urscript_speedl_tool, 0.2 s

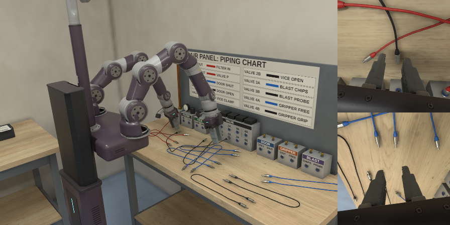R 199 659 1408, 20 97 -15, 62 0 79, 32. L -5 747 1826, 25 96 14, -47 0 88, 32. Base. Camera 802, -2 34 94, 100 6 0

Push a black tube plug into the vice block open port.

speedl(in_tool([0.000, 0.000, 0.000, 0.00, 0.00, 0.00]), a=5) # right
rq_move(169) # right
speedl(in_tool([-0.001, -0.002, -0.001, 0.00, 0.00, 0.00]), a=5) # left
rq_move(169) # left
set_base([0.000, 0.000, 0.00])
